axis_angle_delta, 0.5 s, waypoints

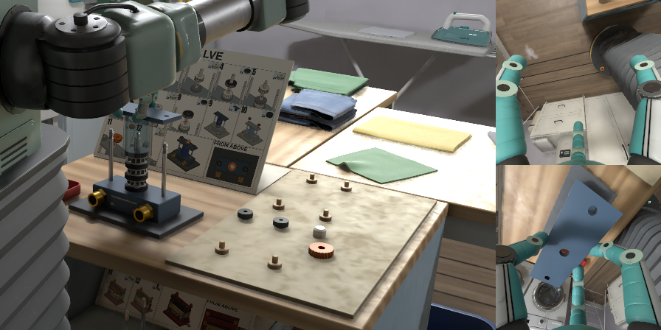R 496 -136 1068, 4 6 -100, -94 35 -2, 52, tips 0 -53 146, 19 14 145, -22 13 145. L 360 276 1176, 0 0 -100, 0 -100 0, 142, tips 0 82 147, 71 -41 147, -71 -41 147. Base. Camera -762 -519 1429, 94 12 -33, 15 -99 7

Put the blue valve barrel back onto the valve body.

right position: 0.0 0.0 -1.2; rotation: -0.75 -0.65 0.13 0.5; gripper: 3.7; thumb: 0.0 2.5 -0.3; index: -0.4 -1.7 -0.5; middle: 0.1 -1.3 -0.3
left position: 0.0 0.0 0.0; rotation: 0.38 -0.92 -0.01 0.1
base: 0.0 0.1 0.0
